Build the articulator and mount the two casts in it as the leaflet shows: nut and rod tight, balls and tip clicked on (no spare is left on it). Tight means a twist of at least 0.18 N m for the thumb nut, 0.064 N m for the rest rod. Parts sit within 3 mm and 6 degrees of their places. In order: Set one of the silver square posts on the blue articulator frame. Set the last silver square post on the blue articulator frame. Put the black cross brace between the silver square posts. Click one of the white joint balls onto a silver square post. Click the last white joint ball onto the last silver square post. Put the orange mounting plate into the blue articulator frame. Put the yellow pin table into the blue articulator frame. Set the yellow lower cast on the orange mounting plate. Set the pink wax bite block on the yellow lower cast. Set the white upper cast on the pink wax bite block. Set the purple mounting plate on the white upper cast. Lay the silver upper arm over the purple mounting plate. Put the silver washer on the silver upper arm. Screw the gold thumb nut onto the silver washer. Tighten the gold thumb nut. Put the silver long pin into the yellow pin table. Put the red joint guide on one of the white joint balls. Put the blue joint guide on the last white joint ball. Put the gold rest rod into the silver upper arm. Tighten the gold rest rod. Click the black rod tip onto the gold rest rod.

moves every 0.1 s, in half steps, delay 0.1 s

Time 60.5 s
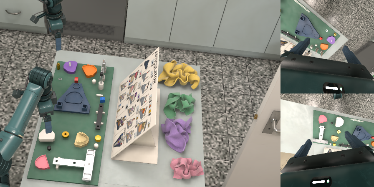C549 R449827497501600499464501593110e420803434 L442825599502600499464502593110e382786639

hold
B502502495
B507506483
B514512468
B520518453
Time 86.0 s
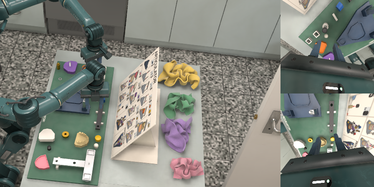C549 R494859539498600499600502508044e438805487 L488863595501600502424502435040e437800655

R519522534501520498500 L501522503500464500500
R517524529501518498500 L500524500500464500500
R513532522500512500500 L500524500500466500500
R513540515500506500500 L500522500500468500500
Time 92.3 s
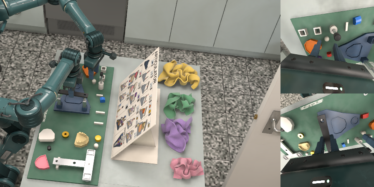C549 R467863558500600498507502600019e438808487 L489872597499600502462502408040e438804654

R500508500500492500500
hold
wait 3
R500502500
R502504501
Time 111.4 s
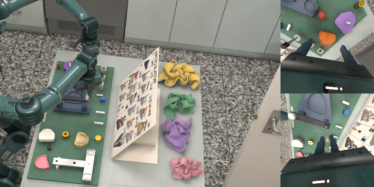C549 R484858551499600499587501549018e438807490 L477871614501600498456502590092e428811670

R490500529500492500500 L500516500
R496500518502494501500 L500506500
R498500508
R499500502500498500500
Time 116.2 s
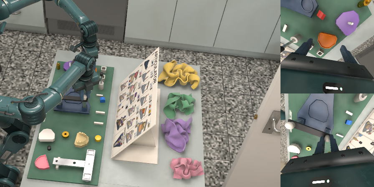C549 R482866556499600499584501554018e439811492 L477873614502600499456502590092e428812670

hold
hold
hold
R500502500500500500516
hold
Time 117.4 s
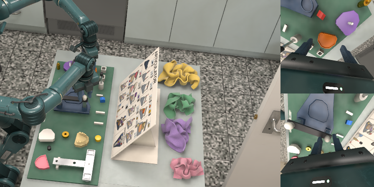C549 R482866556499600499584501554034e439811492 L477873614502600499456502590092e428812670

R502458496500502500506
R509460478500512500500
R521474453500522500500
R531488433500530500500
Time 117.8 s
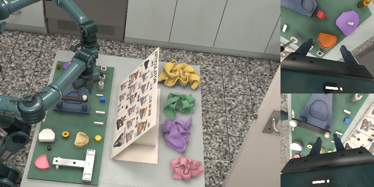C549 R483860553499600499587501549040e438808489 L476873614502600499456502590092e428812670

R536498424500534500500 L500500500500500500496
R537504420500536500500 L500506500
R537506420500536500500 L500514500e501498498
R537506420500534500500e489496468 L500520500
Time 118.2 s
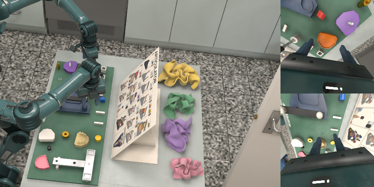C549 R491859536499600499597501525040e436808481 L476874614502600499456502590088e428812670

R537506420500534500500 L501522498e504506497
R531522433500530500500 L501526498
R523546449500524500500 L500530500
R514560471498516499500 L500524500
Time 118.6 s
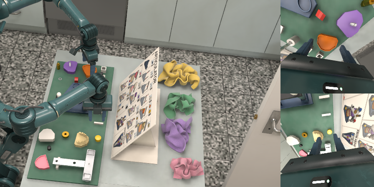C549 R498863520498600500600502502040e435810477 L477880614502600499456502590088e429813670

R504564488498508499500 L500520500
R500552500 L500516500
R502536501500502500500 L500512500
R502518501
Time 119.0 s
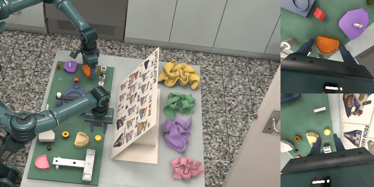C549 R499875517498600500600502496040e435815477 L477884614502600499456502590088e429815669

hold
hold
L500500500500500500460
L500500500500500500460
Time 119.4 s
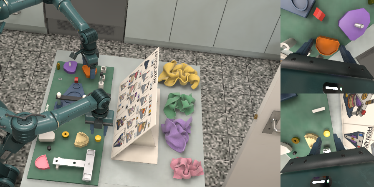C549 R499876517498600500600502496040e435815477 L477884614502600499456502590085e429815669

L500500500500500500460
L500500500500500500460
L500500500500500500490
L500500500500500500490
L500500500500500500490
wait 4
R499508502500500500503 L501480498
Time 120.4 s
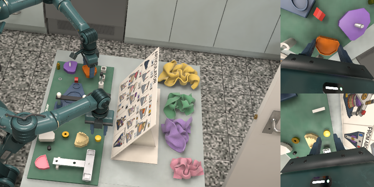C549 R499876517498600500600502496040e435815477 L477884614502600499456502590070e429815669

R497514501 L502460496
R497520501500500500495 L497454487500492500500
R498522499 L491464478502482501500
R500524500 L488478465500474500500
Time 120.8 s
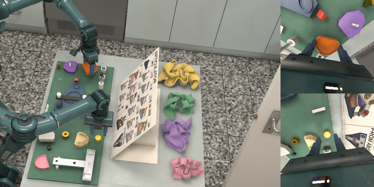C549 R499879517498600500600502496038e435817477 L476877612502600499453502588070e430812669

R502522501 L485490459500468500500
R499520502 L484498456500466500500
R497518501 L484500456500466500500
R500514500 L485500454499466502500
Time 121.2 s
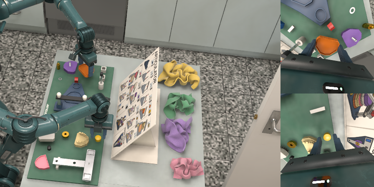C549 R499884518498600500600502496038e435819477 L474875602502600500433502574070e433811664

R500510500 L487498455499466502500e515492474
R500506500e498504499 L487498455500466500500
L486496453500468500500e516494472
Re500492500 L486498453498468499500
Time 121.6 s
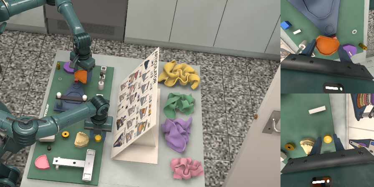C549 R499886517498600500600502495038e435820477 L471874592502600500416502555070e437809658

L485504454500466500500
L487496454500466500500
L486498453500466500500
L487500449500466500500
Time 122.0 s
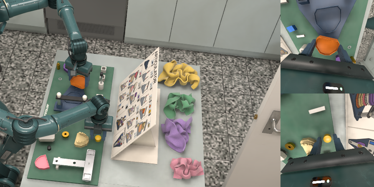C549 R499886517498600500600502496038e435820477 L469874581502600501405502532070e440810651

L487504445500468500500
L488506443500470500500
L491508446498474499500
L495516466498484499500
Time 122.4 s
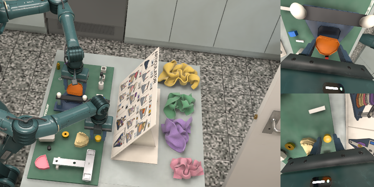C549 R499886517498600500600502496038e435820477 L467875569502600501400502509070e444810642

L498522486
L500516496
L500504500500500500500
hold
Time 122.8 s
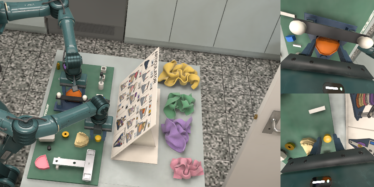C549 R499886518498600500600502496038e435820477 L466878566502600501400502504070e444812640

hold
L500500500
hold
L500502500
L501504503500498500500
L501506503
L502508501
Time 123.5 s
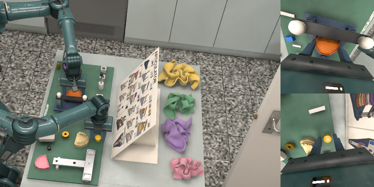C549 R499886518498600500600502496038e435820477 L467879566502600501400502504070e444812640

L502508501
L500508500
L501508503
L501510503
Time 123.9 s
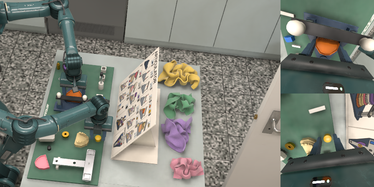C549 R499886517498600500600501496038e435820477 L466880566502600501400502504070e444813640

L500500500
L502500501
hold
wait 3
R500500500500500500462 L501500503500500500514
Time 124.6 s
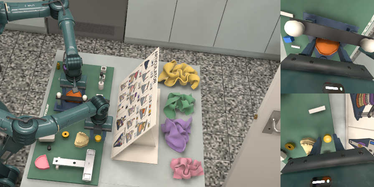C549 R499886517498600500600502496038e435820477 L466880566502600501400502503070e444813640

hold
hold
hold
hold
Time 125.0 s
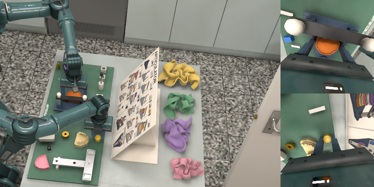C549 R499886517498600500600502496025e435820477 L467881566502600501400502503084e444813640

hold
R502486501 L500478500
R501470503 L499456502500500500505
R501452503 L499446515500492500500
R499442502 L497450532502482501500
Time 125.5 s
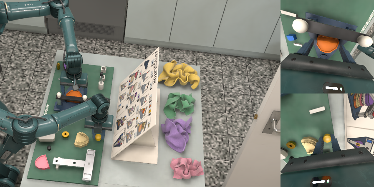C549 R499882518499600500600501496025e435817477 L467874567502600501400502503089e444809642

R497436505 L496462549502474501500
R493438514500502500500 L493476559500468500500
R488448530500506500500 L492482565500464500500
R485460544500508500500 L494482566500464500500
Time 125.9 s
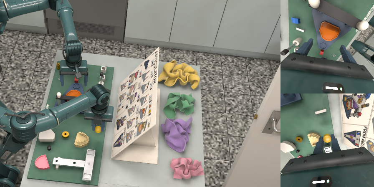C549 R498868520499600500600501494025e435811477 L466867578502600501402502482089e439806653

R483468552499510502500 L495484564500466500500
R481468555500510500500 L494488562502466501500
R479470556500510500500 L492490556502464501500
R480472555500510500500 L490494551500464500500
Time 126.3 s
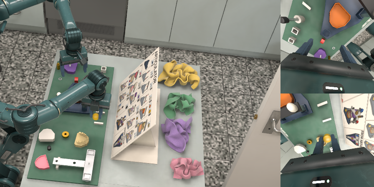C549 R494861531499600500599501487025e437808482 L466864592501600502410502457089e433805664

R479478556500512500500 L489496548500464500500
R477486555500512500500 L488496550500466500500e468494538
R476492557502512501500 L488494550500466500500
R474496556502512501500 L491494549500464500500
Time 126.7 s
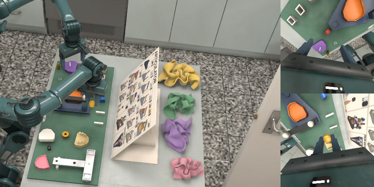C549 R489857543499600500598501478025e438806489 L464863603501600502425502434089e425805673

R474500556500514500500 L492496547501464503500
R473502558500514500500 L491498549502464501500
R472502560500514500500 L489498548500466500500
R472502560500514500500 L489496548500466500500
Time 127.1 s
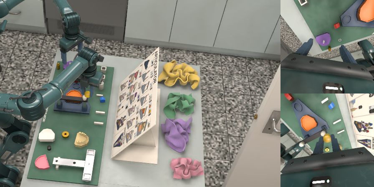C549 R483857555498600500595502469025e439805496 L462862614500600502445502417089e418806680

R472500560500514500500 L489494548500464500500
R475500559500512500500 L490494547500466500500
R475502559500512500500 L492496543500470500500
R475506559500514500500 L494496539502474501500
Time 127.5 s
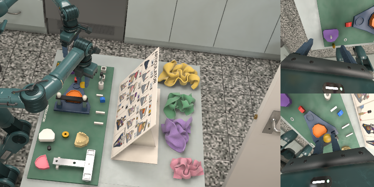C549 R477857568498600500591502459025e440805505 L460861625500600502468501405089e410807686

R476516557500514500500 L495498529502480501500
R478528554502512501500 L497500519500486500500
R481536551503510499500 L498500508500492500500
R485540544501510498500
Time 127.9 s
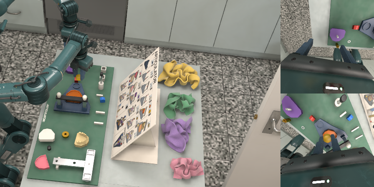C549 R472861580498600501587502450025e440807514 L460860631499600502482502402089e406808688

R486550533500508500500 L500500500
R491556522
R496556512500502500500
R500550504
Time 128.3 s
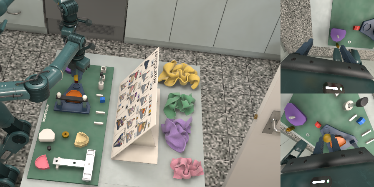C549 R469872587498600501584502446025e439813519 L460860631499600502482502402089e406808688

R502536501
R501526498
R498514499
hold
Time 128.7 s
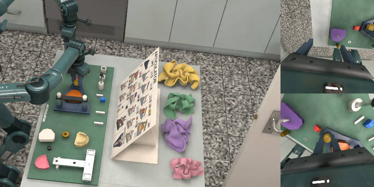C549 R469880587498600500584502446025e439816520 L460860631499600502482502402089e406808688

hold
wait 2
R501500498
R501502498
R499504497
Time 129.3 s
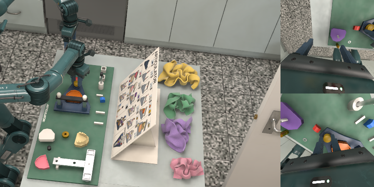C549 R469880587498600501584502446025e439817519 L460860631499600502482502402089e406808688

R498506499
R500506500
R500506500
R500506500
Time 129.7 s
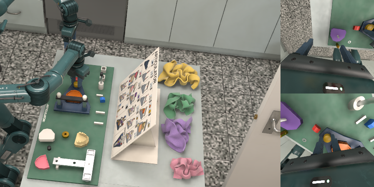C549 R469881587498600501584502446025e439817519 L460860631499600502482502402089e406808688

R501506498
R501506498
R500506500
R500506500
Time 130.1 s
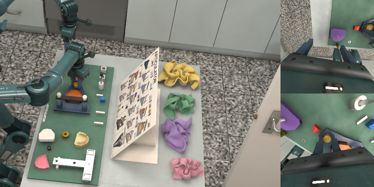C549 R469882587498600501584502446025e439818519 L460860631499600502482502402089e406808688

R500506500
hold
R500500500
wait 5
R500500500500500500514
hold
hold
hold
hold
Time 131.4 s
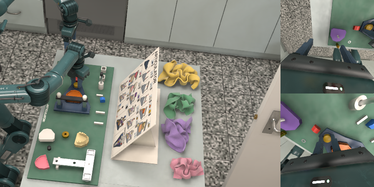C549 R469882587498600501584502446025e439818519 L460860631499600502482502402089e406808688

hold
hold
hold
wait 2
R500480500
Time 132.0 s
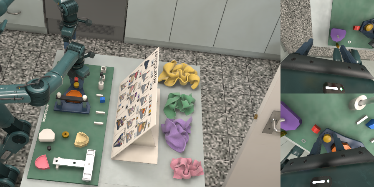C549 R469882586498600501584502446039e439818519 L460860631499600502482502402089e406808688

R500458500500500500540
R501438494500500500540
R503426486500504500540
R508426470500514500500
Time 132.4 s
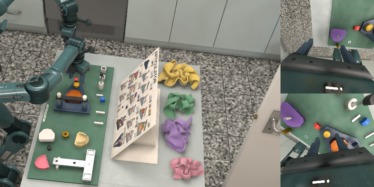C549 R469870585499600501584501445060e439811517 L460860631499600502482502402089e406808688

R510432453500524500500
R512448439499528502500
R512462430499530502500
R512480426500532500500
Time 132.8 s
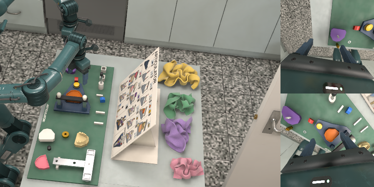C549 R471858573498600501571502430082e440805506 L460860631499600502482502402089e406808688

R512492426500534500500
R514500427499534502500
R513500428499532502500
R513500428500532500500
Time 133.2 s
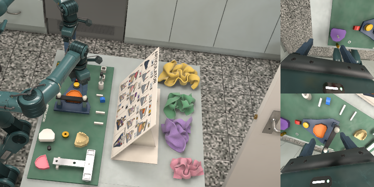C549 R474857557499600501551502414082e439804492 L460860631499600502482502402089e406808688

R515500425500532500500
R515500425500532500500
R512500426499534502500
R512502426497534501500
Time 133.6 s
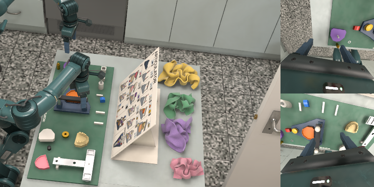C549 R476857540499600502528502404082e435805479 L460860631499600502482502402089e406808688

R512506426498532499500
R511514425500532500500
R509520424500534500500
R508530426500534500500
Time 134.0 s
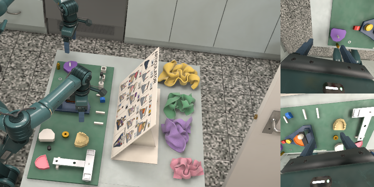C549 R478860524499600502504502400082e431806469 L460860631499600502482502402089e406808688

R505538431500532500500
R501550453500520500500
R500558478500508500500
R500550491
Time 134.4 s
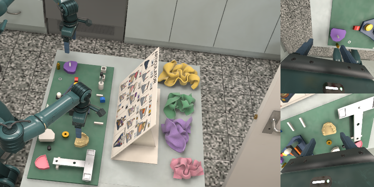C549 R478870514500600502488502401082e427811462 L460860631499600502482502402089e406808688

R500534496
R499518497
R500506500
hold
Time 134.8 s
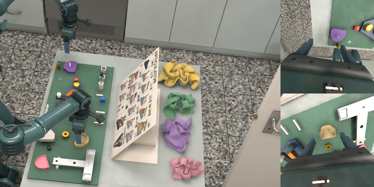C549 R478875513500600502488502401082e427813462 L460860631499600502482502402089e406808688

hold
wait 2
R498508499500500500503
R498518499
R499528497500500500496
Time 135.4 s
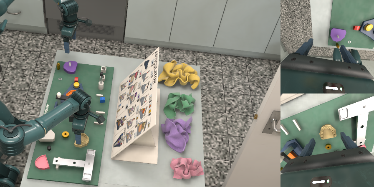C549 R478877513500600502488502401085e427814461 L460860631499600502482502402089e406808688

R499534497
R496532498
R496528498
R498522499
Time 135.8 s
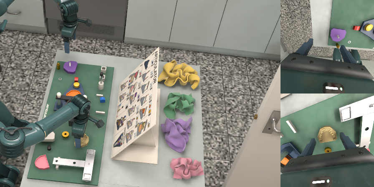C549 R478883513500600502488502401081e427817461 L460860631499600502482502402089e406808688

R498518499
hold
hold
hold
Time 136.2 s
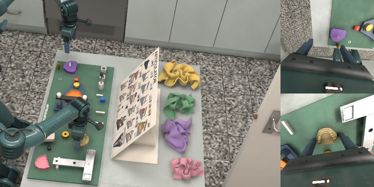C549 R477886513500600502488502401081e426818461 L460860631499600502482502402089e406808688

R500500500500500500460
R500500500500500500460
R500500500500500500460
R500500500500500500460
R500500500500500500490
